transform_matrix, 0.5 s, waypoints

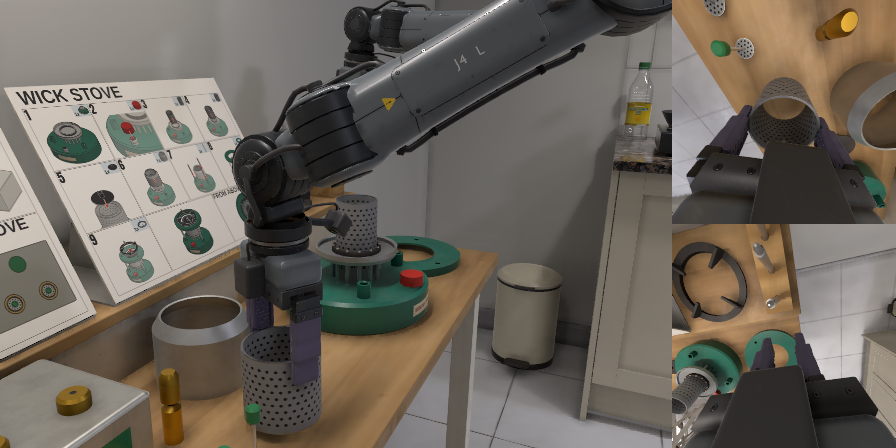R 469 -291 259, 14 1 -99, 7 -100 0, 32. L 204 361 88, 0 0 -100, 90 -44 0, 87. Base. Camera -135 834 400, 48 -83 -27, -87 -50 0
right matrix: 0.988 0.069 0.136 0.469 0.068 -0.998 0.012 -0.291 0.137 -0.003 -0.991 0.259; gripper: 0.032
left matrix: 0.440 0.898 0.000 0.204 0.898 -0.440 -0.003 0.361 -0.002 0.001 -1.000 0.088; gripper: 0.087
base: 0.000 0.000 0.000

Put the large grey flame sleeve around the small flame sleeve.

right matrix: 0.987 0.068 0.142 0.469 0.068 -0.998 0.006 -0.290 0.143 0.004 -0.990 0.259
left matrix: 0.440 0.898 -0.003 0.204 0.898 -0.440 0.003 0.362 0.002 -0.004 -1.000 0.114; gripper: 0.078
